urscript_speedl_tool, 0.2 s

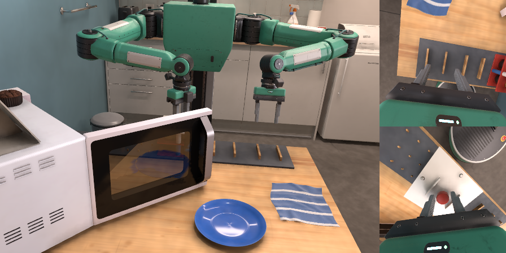R -14 497 1200, 0 100 1, 68 -1 73, 41. L 312 482 1179, -2 97 -26, -100 0 9, 62. Base. Camera 634, 2 41 91, 100 -4 0

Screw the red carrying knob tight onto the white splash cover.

speedl(in_tool([-0.001, 0.000, 0.001, 0.01, 0.03, -1.88]), a=5) # right
rq_move(159) # right
speedl(in_tool([0.000, 0.000, 0.000, 0.00, 0.00, 0.00]), a=5) # left
rq_move(111) # left
set_base([0.000, 0.000, 0.00])
